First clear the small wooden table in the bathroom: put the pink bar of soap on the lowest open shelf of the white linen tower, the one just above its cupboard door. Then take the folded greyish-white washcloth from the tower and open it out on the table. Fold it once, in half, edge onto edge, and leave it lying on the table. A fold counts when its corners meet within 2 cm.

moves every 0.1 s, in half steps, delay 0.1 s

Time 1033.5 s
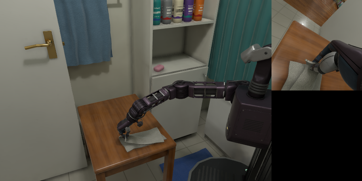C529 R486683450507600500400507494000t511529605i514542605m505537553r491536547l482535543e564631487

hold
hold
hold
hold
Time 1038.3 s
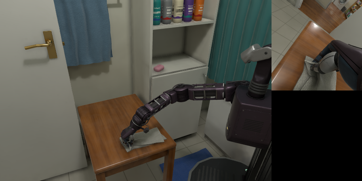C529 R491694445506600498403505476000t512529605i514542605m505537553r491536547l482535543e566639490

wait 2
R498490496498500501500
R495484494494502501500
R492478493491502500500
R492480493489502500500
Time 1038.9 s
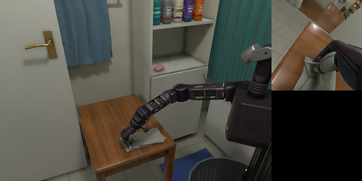C529 R491692444506600495403505477000t512529605i514542605m505537553r491536547l482535543e565638490

R489484490491504500500
R483488488493506499500
R479492483496506500500
R479494483496504500500
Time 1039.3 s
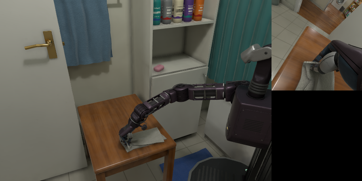C529 R488689442506599490402504479000t512529605i514542605m505537553r491536547l482535543e565638488

R486496489
hold
hold
hold
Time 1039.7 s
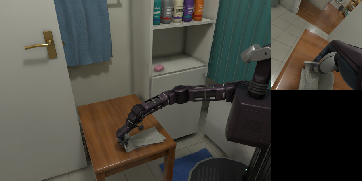C529 R485688440506599487402504480000t512529605i514542605m505537553r491536547l482535543e564638484

R502504499503500501500
R501510502507498501500
R501514502509496500500
R501514502509496500500
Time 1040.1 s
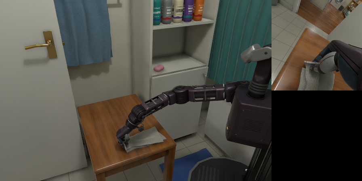C529 R485690441506599490402504479000t512529605i514542605m505537553r491536547l482535543e564638484

R503514501509496500500
R501512502508496499500
R501512502508498499500
R501510502508498499500
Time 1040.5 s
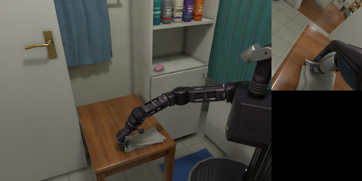C529 R485693441507600497403506477000t512529605i514542605m505537553r491536547l482535543e563638481

R503510501508498499500
R501508502508498499500
R501506502506498499500
hold
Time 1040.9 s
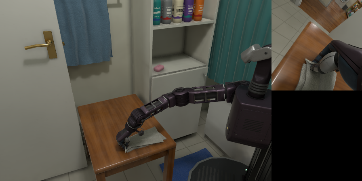C529 R486695442508600501403508476000t512529605i514542605m505537553r491536547l482535543e563639479

hold
hold
R497498499t502514495i502488495
R495500498t501505498i500499499m500499504r500500501l501499503
R492500497t501495499i498512500m500498507r500499505l501498505
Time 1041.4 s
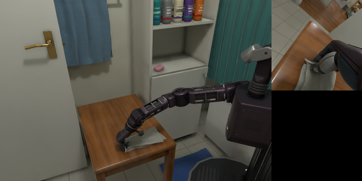C529 R485695442508600502403508476000t513529605i516542605m505537553r491536547l482535543e563639479

R491500495t500492499i497517500m500500505r500498507
R489498496t500490500i497517500m500500505
R491498495t500492500i499508500m500501503r500499504l500500501
Rt500495500m500500502l500500501
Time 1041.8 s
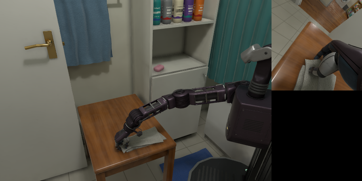C529 R483695441508600502403508476015t512520604i513559605m505536561r491534554l482533548e562639474

Rt500499500i500499500m500500501l500500501
R500500500t500501500l500500501
Rt500502500
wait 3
R502480499
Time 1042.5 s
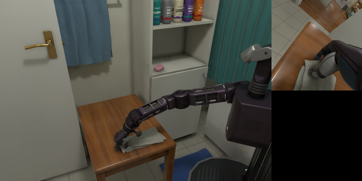C529 R483695441508600502403508476015t512519604i513559605m505536562r491533556l482533549e562639474

R502464499t500501500
R511458504500506500500
R522464510501512497500
R530470513500514496500
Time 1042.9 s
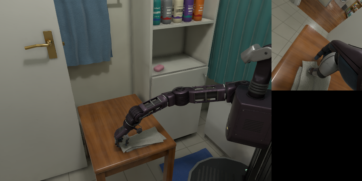C529 R484689442508600502403508478014t512520604i513559605m505536562r491533556l482533549e562636477

R530478513500514496500
R521488508501510497500
hold
hold
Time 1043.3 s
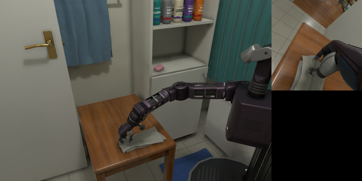C529 R489685444510599502401510486014t512520604i513559605m505536562r491533556l482533549e563632484

hold
R527496507498512505500
R555494515499524512500
R576494523500534515500e528494582
